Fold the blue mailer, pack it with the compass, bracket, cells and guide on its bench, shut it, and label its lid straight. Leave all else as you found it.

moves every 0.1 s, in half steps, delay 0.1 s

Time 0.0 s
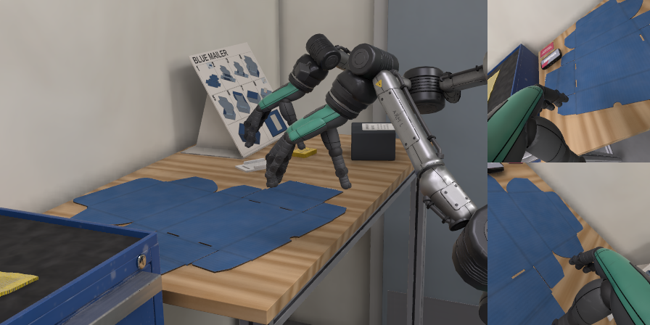C515 R514593629500600500406500533096t515488623i521606624m504606625r487607622l472604602e603574667 L525586536499600500594501467096t515512623i521394624m504394625r488393622l472396602e580591470

hold
R500494500 L500494500
R501480498e501498487 L501482498e502480497
R503464499e505490477 L503466499e507460493
R503450499501500503500e507476474 L503450499501500503500e509446494
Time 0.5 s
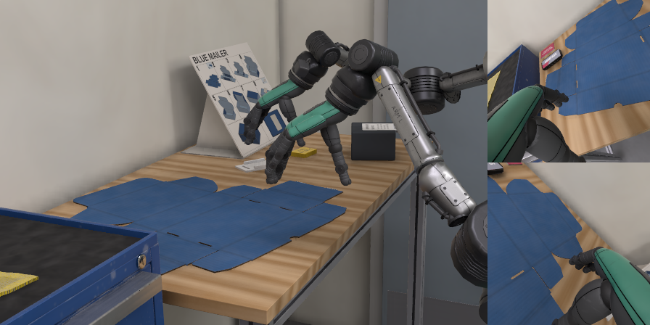C515 R514590629500600500406500533096t515488623i521606624m504606625r487607622l472604602e603574666 L525583536499600500595501467096t515512623i521394624m504394625r488393622l472396602e580590470

R503444499e504470474 L503444499e503444495
R501448498e502466478 L502448501e502446497
R500458500e505466482 L499458502e504452498
R499462502e506466483 L497462501e507454497
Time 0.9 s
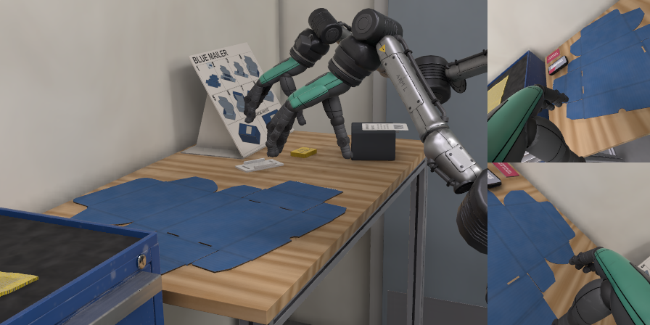C515 R515579629499600500406499533096t515488623i521606624m504606625r487607622l472604602e604567661 L526572536498600500594502467096t515512623i521394624m504394625r488393622l472396602e580578469

R499460502e506466483 L500460500e507454497
R501458498e505464482 L501458498e506452499
R501460498e505466482 L501460498e506454499
R500462500e503466483 L500462500e506454499
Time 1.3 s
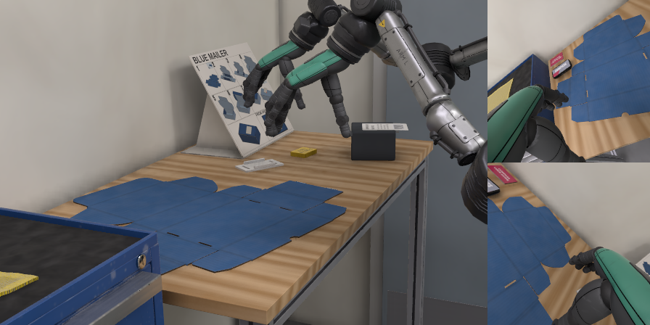C515 R514569629499600500406499533096t515488623i521606624m504606625r487607622l472604602e606558656 L525562536499600500594501467096t515512623i521394624m504394625r488393622l472396602e582566469

R497466501e505470482 L499464502e506454499
R499472502e506474480 L499470502501500498500e509456496
R500486500499500497500e506486480 L500484500e510468495
Re502500485
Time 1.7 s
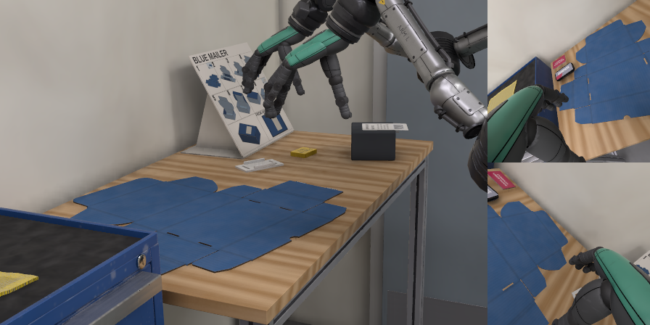C515 R514563629500600500406499533096t515488623i521606624m504606625r487607622l472604602e607553653 L525556536499600501595501467096t515512623i521394624m504394625r488393622l472396602e583559468

R500504500500500500500
hold
hold
hold
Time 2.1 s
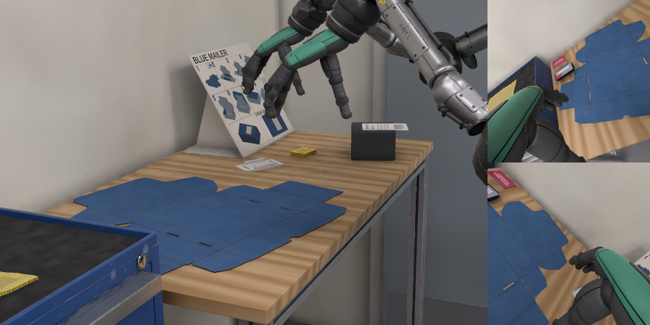C515 R514564629500600500406500533096t515488623i521606624m504606625r487607622l472604602e607554651 L525557536499600501595501467096t515512623i521394624m504394625r488393622l472396602e584557468

B502502499
B508506495
B516513490
L491502499498500499500 B524519485
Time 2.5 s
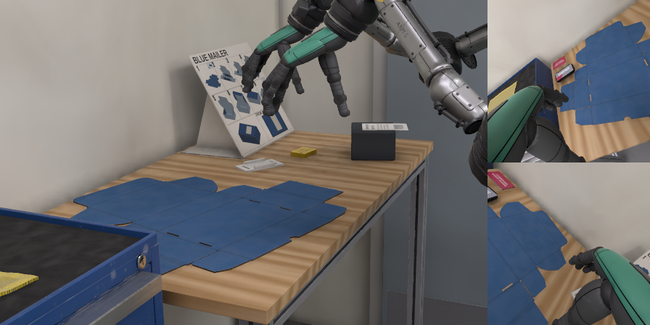C515 R512563630499600500406499535096t515488623i521606624m504606625r487607622l472604602e604554650 L522556537499600501594501466096t515512623i521394624m504394625r488393622l472396602e578557467

B530524481
B534527478
B536528477
B536527477
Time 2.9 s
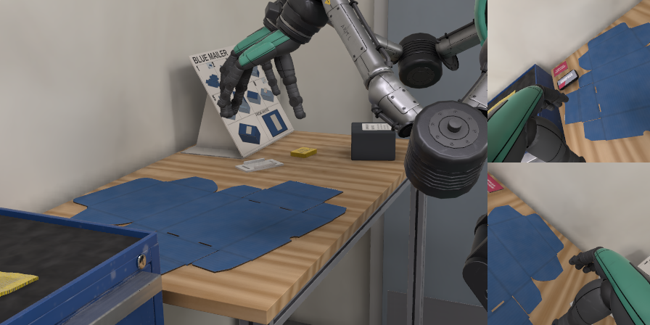C515 R500564632500600500408500540096t515488623i521606624m504606625r487607622l472604602e596554648 L505556538499600500592500461096t515512623i521394624m504394625r488393622l472396602e562557466

L503498502 B533525479
B528522482
B521517486
B513511492
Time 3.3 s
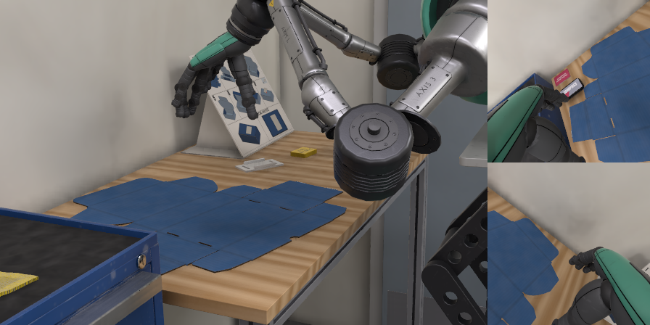C515 R488564635500600500411500545096t515488623i521606624m504606625r487607622l472604602e585554646 L487557542500600500590500456096t515512623i521394624m504394625r488393622l472396602e539557467

hold
hold
hold
hold
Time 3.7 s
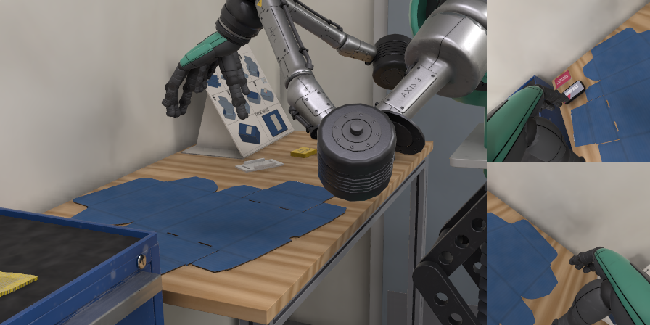C515 R487563636500600500411500546096t515488623i521606624m504606625r487607622l472604602e582553645 L486556542499600500589501455096t515512623i521394624m504394625r488393622l472396602e534557467

hold
hold
hold
hold
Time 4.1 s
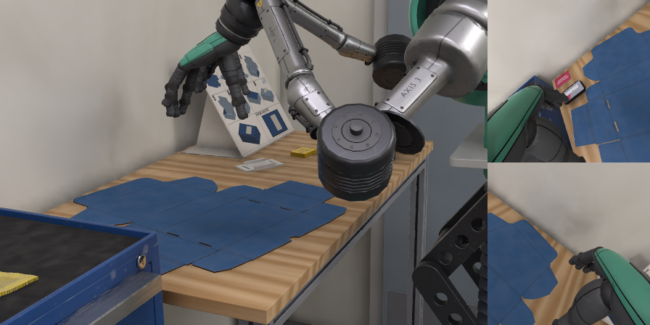C515 R486564635500600500411500546096t515488623i521606624m504606625r487607622l472604602e582554645 L485556542500600500589500455096t515512623i521394624m504394625r488393622l472396602e534557467

hold
Lt500502500i500497499m500499500
Lt500508496i500490495m500494497r500497499l500499499
Lt500516491i500483489m500487492r500492495l499494496
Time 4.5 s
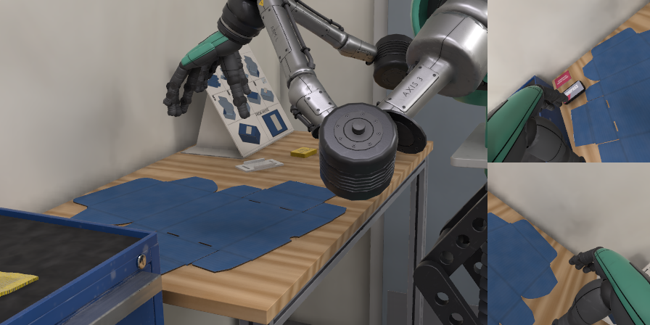C515 R487563636500600500411500546096t515488623i521606624m504606625r487607622l472604602e582554645 L485556542499600500589501455096t515514622i521393624m504393625r488393622l472396602e534557467

Lt501519487i500480485m500480486r500482488l498487490
Lt502516488i500485488m500486489r500481486l498484486
Lt499509492i500492492m500491492l498486486
Lm500495495r500493494l499491490
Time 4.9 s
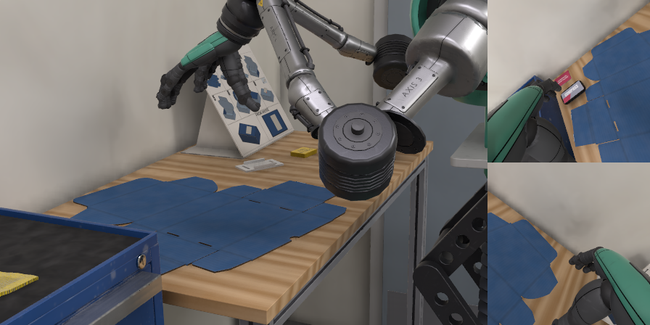C515 R487563636500600500411500546096t515488623i521606624m504606625r487607622l472604602e582554645 L485556542499600500589501455096t516534609i521372609m504374612r487374609l471383592e534557467

R500500500 L500500500t497501498
Lt500500499m500498499
Rt500498500i500503499m500501500 Ll499497496
Rt500492496i500510495m500506497r500503499l500501499
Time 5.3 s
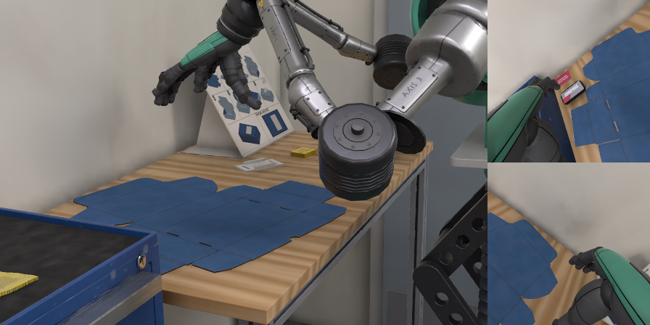C515 R487563636500600500411500546096t515487623i521606624m504606625r487607622l472604602e582554645 L485556542499600500589501455096t515536606i521370607m504370608r487369605l470377586e534557467

Rt500484491i500516490m500510493r500509495l499506496 Ll499498497
Rt501481487i500519486m500518487r500518488l498513490
Rt500484488i500514489m500518487r500519486l498516486
Rt501491492i500509492m500512491l498514486
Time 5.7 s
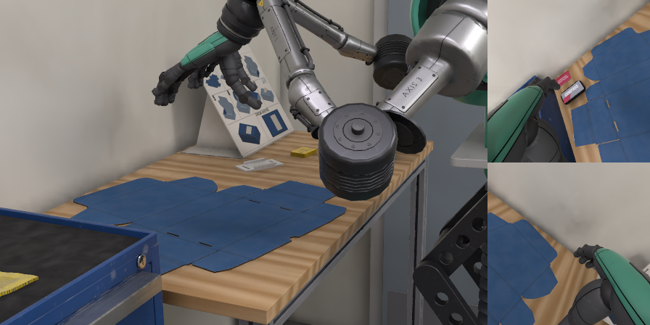C515 R487563636500600500411500546096t515467610i521626611m504625613r487624611l471615594e582554645 L485556542499600500589501455096t515536606i521370607m504370608r487369605l470377586e534557467

Rt498496496i500504496m500506495r500507494l499509490
Rr500503497
Rt500500499
R506530487499486502500l499503496
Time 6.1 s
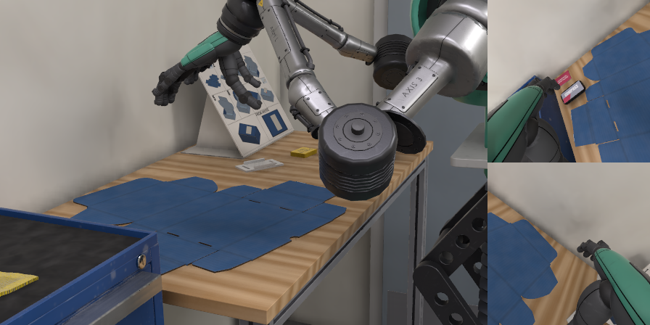C515 R487563636500600500411500546096t514464606i521630607m504630608r487631605l470622587e582554645 L485556542499600500589501455096t515536606i521370607m504370608r487369605l470377586e534557467

R511574467501464503500
R517602454500452504500
R520604453500450504500
R520604453501450506500
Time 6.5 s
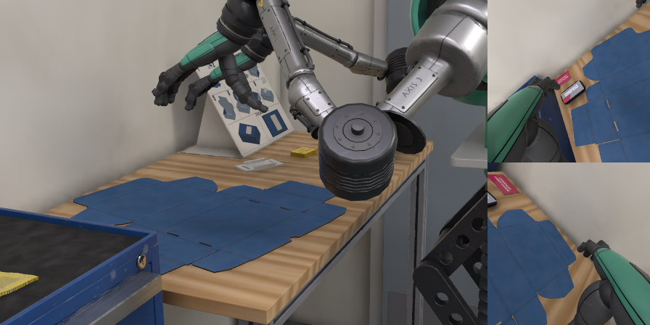C515 R489579629498600500402498521096t515464606i521630607m504631608r487631604l470623586e588561646 L485556542499600500589501455096t515536606i521370607m504370608r487369605l470377586e534557467

R518606452501450506500
R517606454498450506500
R517606454498450506500
R513594468500462504500
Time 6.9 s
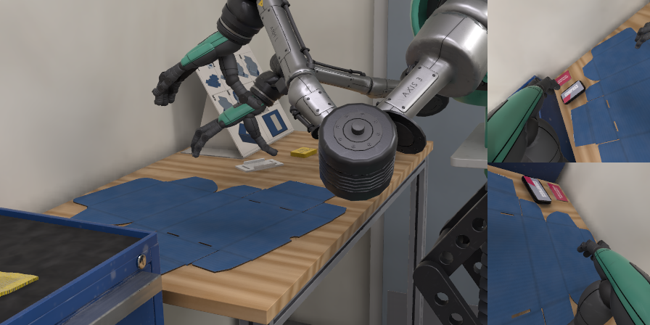C515 R494604617494600499402494479096t515464606i521630607m504631608r487631604l470623586e600570646 L485556542499600500589501455096t515536606i521370607m504370608r487369605l470377586e534557467

R507576481499478502500
R503546492
hold
R500502500
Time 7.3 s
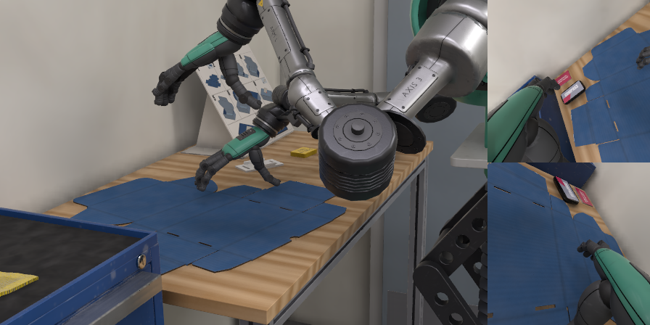C515 R495615615494600498405493470096t515464606i521630607m504631608r487631604l470623585e602572644 L485556542499600500589501455096t515536606i521370607m504370608r487369605l470377586e534557467

hold
hold
L499502502500502500500
L496508507498508496500
L493520515495516492500
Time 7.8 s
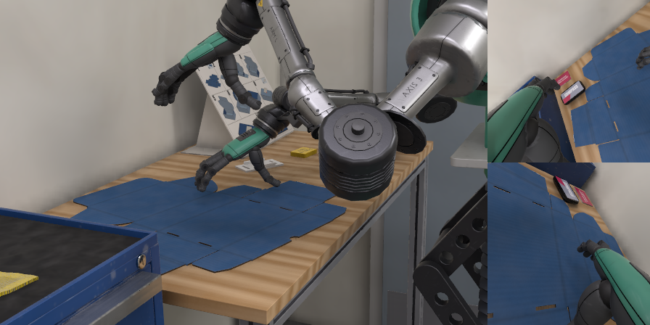C515 R495615615493600498405493470096t515464606i521630607m504631608r487631604l470624585e602573644 L485557543501600499588499453096t515536606i521370607m504370608r487369605l470377586e534557467

L488530523495528490500
L481542533497538486500
L479552541498546485500
L479560548500554486500e483502532
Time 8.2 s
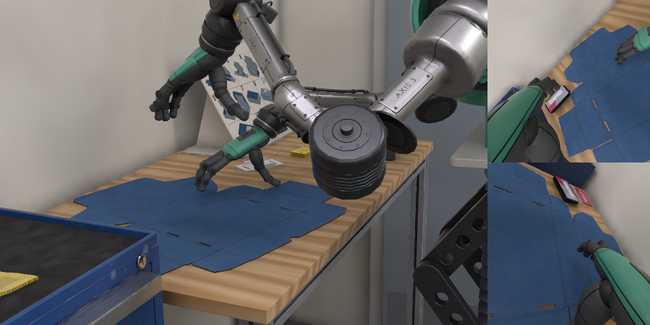C515 R495615615493600498405493470096t515464606i521630607m504631608r487631604l470624585e602573644 L482566549510599495572489432096t515536606i521370607m504370608r487369605l470377586e531558472

L478566554501558487500e479498534
L475570558506560490500e477498540
L474572559511560493500e478498543
L473572558517556496500e478494543
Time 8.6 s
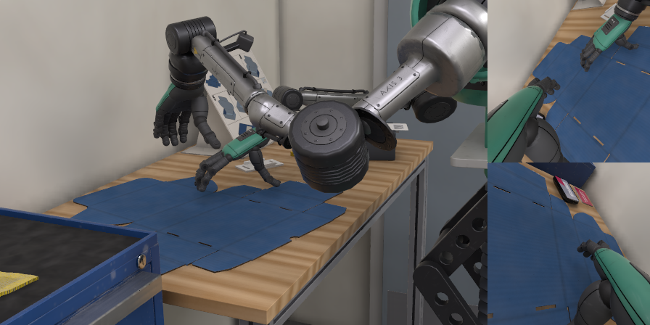C515 R495615615493600498405493470096t515464606i521630607m504631608r487631604l470624585e602573644 L476581561515598492535487407096t515536606i521370607m504370608r487369605l470377586e525558481

L472570556519552500500e478492543
L469564549518544505500e481490542
L467558541518538509500e483488539
L467550534516530512500e485486535
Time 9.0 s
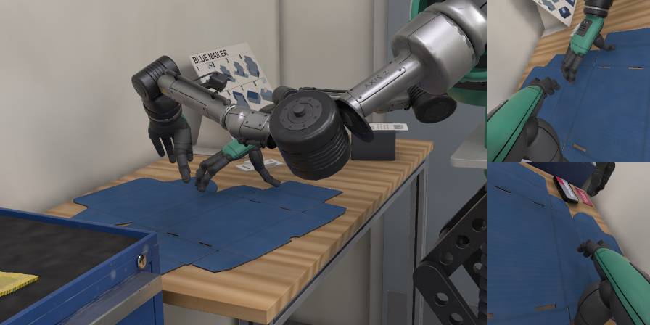C515 R495615615493600498405493470096t515464606i521630607m504631608r487631604l470624585e602573644 L470593570513599498505497400096t515536606i521370607m504370608r487369605l470377586e522556488

L468544525515524514500e486488529
L469534519512518515500e490490524
L475524510509512513500e491492518
L484514507505506508500e495494511
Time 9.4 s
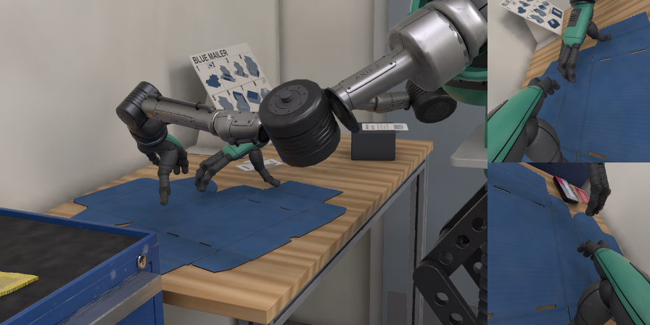C515 R495616615493600498405493470096t515464606i521630607m504631608r487631604l469624585e602573644 L463602576504600505488506401096t515536606i521370607m504370608r487369605l470377586e518553495

L492506502502502504500e497496505
L497502501
hold
hold
L500524500
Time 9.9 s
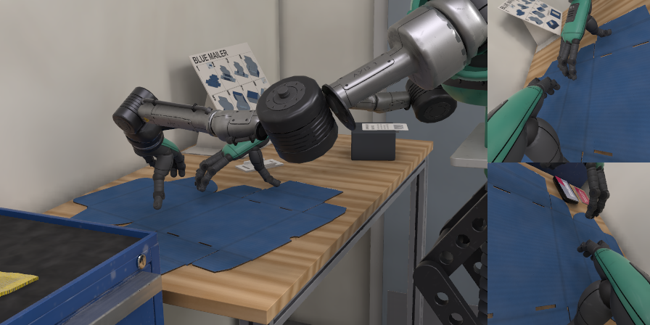C515 R495615615493600498405493470096t515464606i521630607m504631608r487631604l469624584e602573644 L461603576501600507486507401096t515536606i521370607m504370608r487369605l470377586e518552497

L501548498
L503560499499502502500
L500554500
L500534500
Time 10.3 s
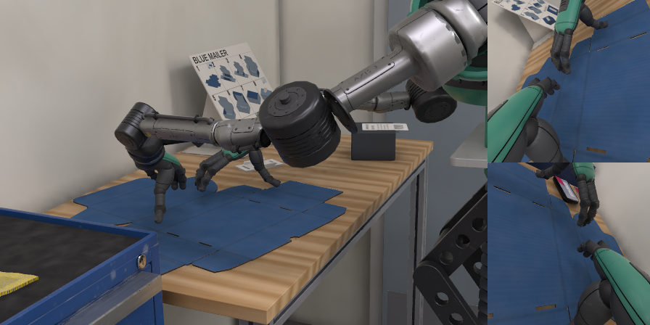C515 R495615615493600498405493470096t515464606i521630607m504631608r487631604l469624584e602573644 L461613576501600507485507401096t515536606i521370607m504370608r487369605l470377586e519556500

hold
hold
hold
hold
hold
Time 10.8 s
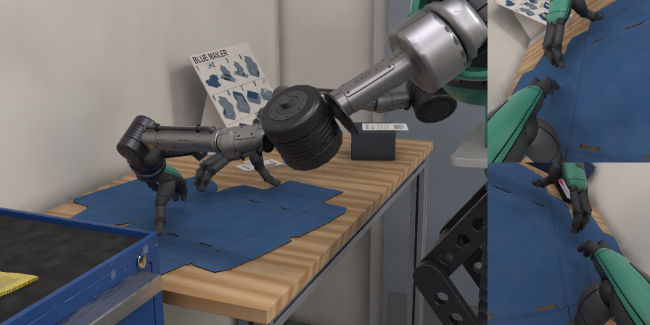C515 R495615615493600498405493470096t515464606i521630607m504631608r487631604l469624584e602573644 L461616576500600507485507401096t515536606i521370607m504370608r487369605l470377586e519556501

R500502500 L500502500
R503506499 L498506499
R504508500 L498508496
R504510500 L498508496
R502510501 L499510497
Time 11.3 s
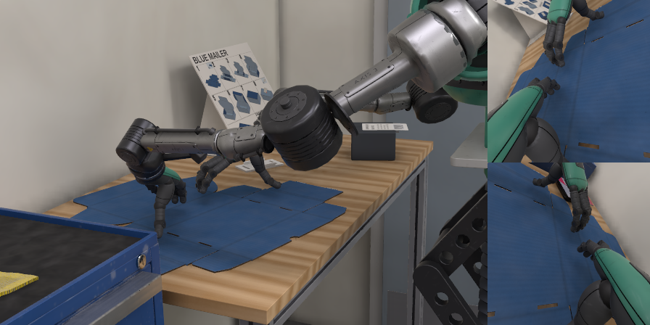C515 R495617615493600498405493470096t515464606i521630607m504631608r487631604l469624584e602573644 L461617575500600506485506401096t515536606i521370607m504370608r487369605l470377586e520556501

R502512501 L500512500
R500512500 L499510502
R501512498 L500510500
R501510498 L500510500
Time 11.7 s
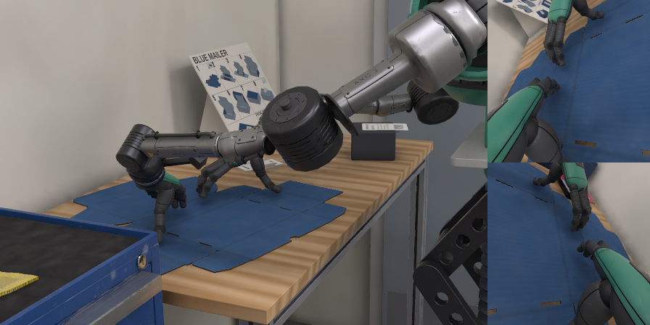C515 R495619615493600498405493470096t515464606i521630607m504631608r487631604l469624584e603573644 L460620575501600507485507401096t515536606i521370607m504370608r487369605l470377586e520557502

R500510500 L500512500
R500510500 L500510500
R500496500 L501498498
hold
